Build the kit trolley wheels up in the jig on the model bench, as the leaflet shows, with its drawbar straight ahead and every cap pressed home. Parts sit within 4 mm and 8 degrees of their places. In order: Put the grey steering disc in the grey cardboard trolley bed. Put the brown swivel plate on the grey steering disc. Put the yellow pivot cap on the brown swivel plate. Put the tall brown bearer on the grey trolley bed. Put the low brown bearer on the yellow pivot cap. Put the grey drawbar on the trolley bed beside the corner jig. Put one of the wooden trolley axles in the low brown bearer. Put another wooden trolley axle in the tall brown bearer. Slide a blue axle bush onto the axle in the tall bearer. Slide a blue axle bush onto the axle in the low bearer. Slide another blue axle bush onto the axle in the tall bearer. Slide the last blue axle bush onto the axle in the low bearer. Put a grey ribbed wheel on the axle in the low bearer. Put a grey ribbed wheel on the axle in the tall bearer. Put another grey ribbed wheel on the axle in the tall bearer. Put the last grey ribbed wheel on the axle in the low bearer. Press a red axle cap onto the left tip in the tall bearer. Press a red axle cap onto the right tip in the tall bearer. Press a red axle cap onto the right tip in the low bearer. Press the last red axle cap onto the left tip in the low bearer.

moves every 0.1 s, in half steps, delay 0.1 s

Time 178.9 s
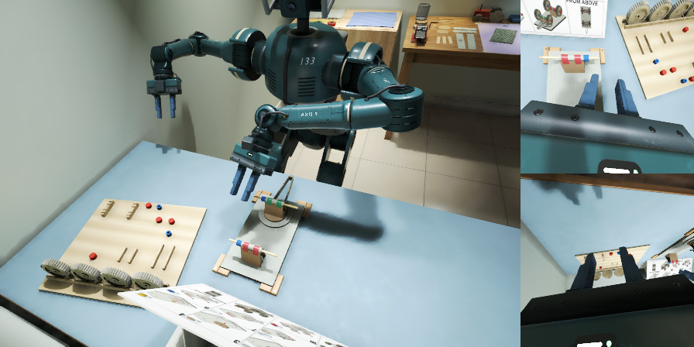C544 R401641483492580440599501488039e431615587 L466644379454571447425500566028e558591382

L500500500 B500500445
B500500456
B500500467
B500500480
hold
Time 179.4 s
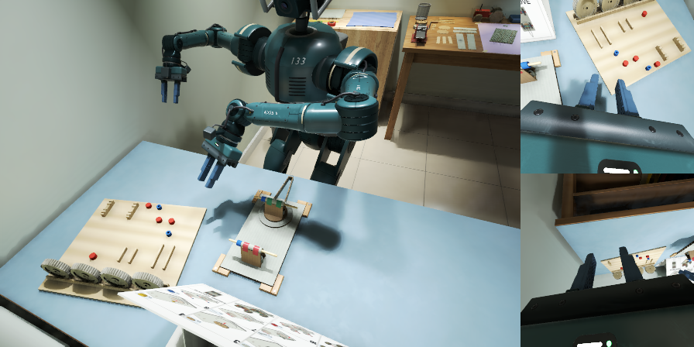C544 R400641505482580443596501471039e445615601 L446643392445571455437500578028e540591380

hold
L497502499 B500500500
L487508492
L474518485
L459532471
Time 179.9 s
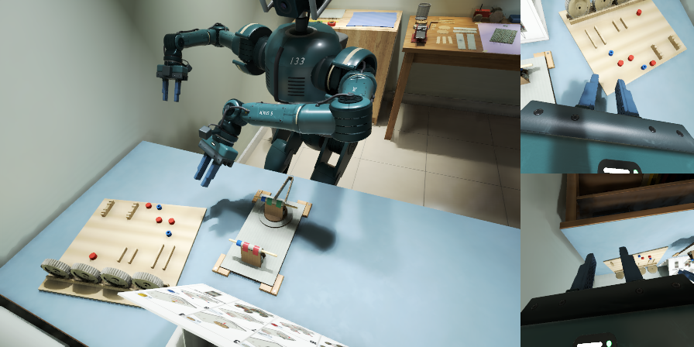C544 R400641506482580443596501470039e445615601 L444645392445571456438500578028e538593380

L446542463
L436550458
L431552455
L428554452
L431554455
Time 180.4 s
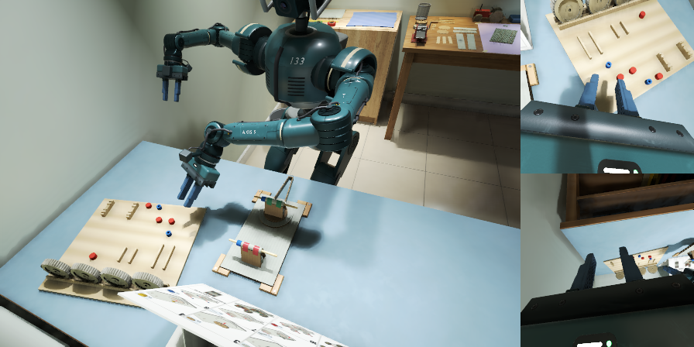C544 R400641506482580443596501470039e445615601 L428657381445571456438500578028e526602384

L445556461
L461552470
L474540479
L481528487
L492514494
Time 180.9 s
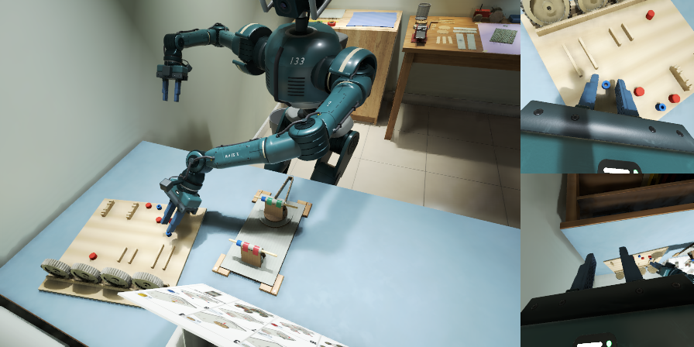C544 R400641506482580443596501470039e445615601 L417669373445571456438500578028e518610388

L497504499
L500500500500498500500
hold
hold
L500500500500500500503
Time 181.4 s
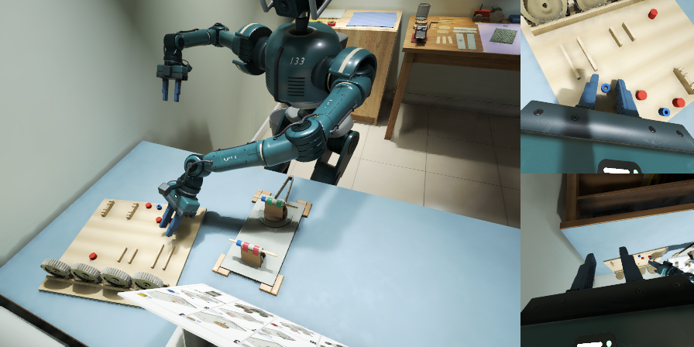C544 R400641506482580443596501470039e445615601 L416671372445571456437500578028e518611389

L500502500
L500506500500500500496
L500510500
L498512501500500500496
L498512501
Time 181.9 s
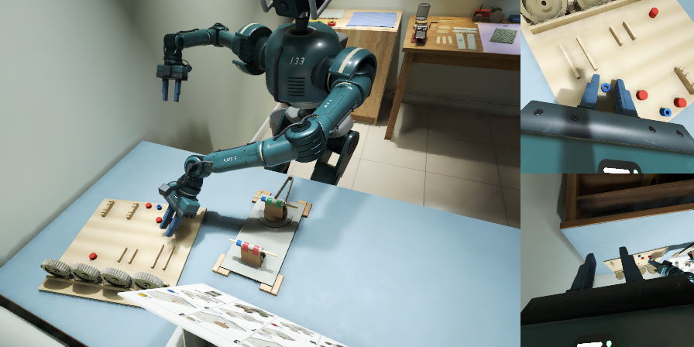C544 R400641506482580443596501470039e445615601 L416672372445571456437500578025e517612389

L498512501
L500510500500502500500
L500508500
L500506500500500500503
hold
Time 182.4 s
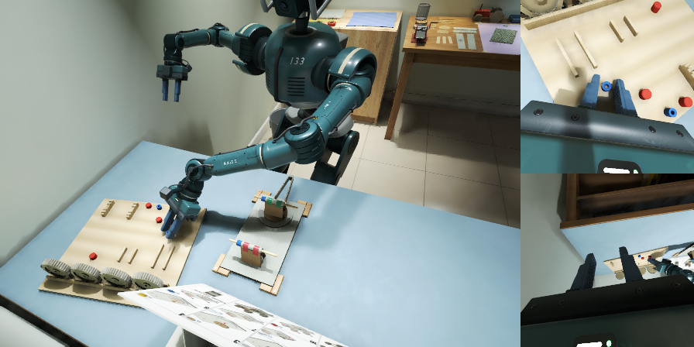C544 R400641506482580443596501470039e445615601 L416675372445571456438500578025e517613389

hold
L500500500500500500496
hold
hold
hold
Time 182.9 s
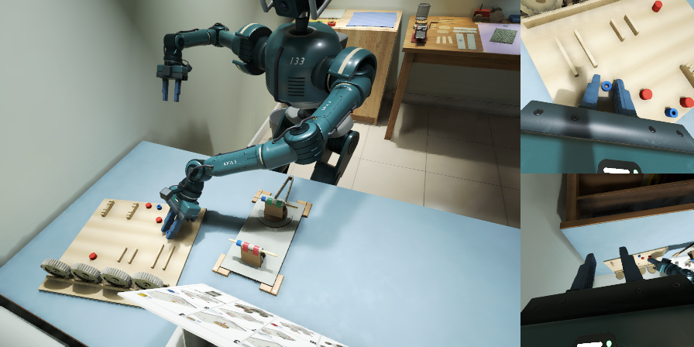C544 R400641506482580443596501470039e445615601 L415675373445571456437500578024e517613390

hold
L501500502500500500492
hold
L500500500500500500493
hold
hold
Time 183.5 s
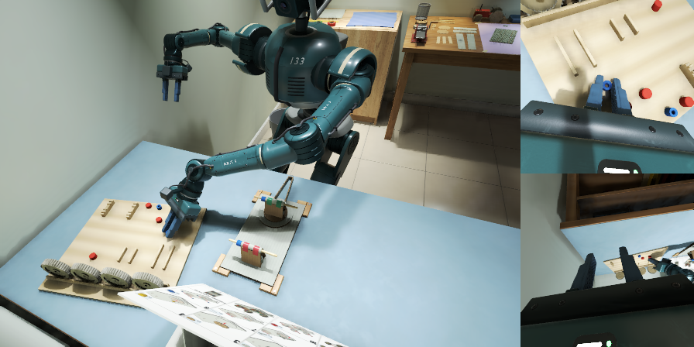C544 R400641506482580443596501470039e445615601 L416675373445571456437500578014e517613390

hold
L500500500500500500494
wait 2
L501484502e501482497
Re500500500 L505464503
L513448502504496501500e517468488
L523442499509492501500
L538458494517486501500
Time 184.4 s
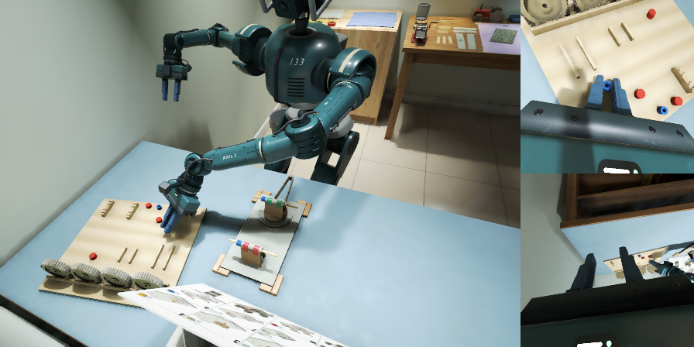C544 R400641506482580443596501470039e445616601 L417667373446572456436498577014e520607387

L548466491524480503500
L556474490528478503500
L556474490528476503500
L555474489528476502500
L553472489528476502500
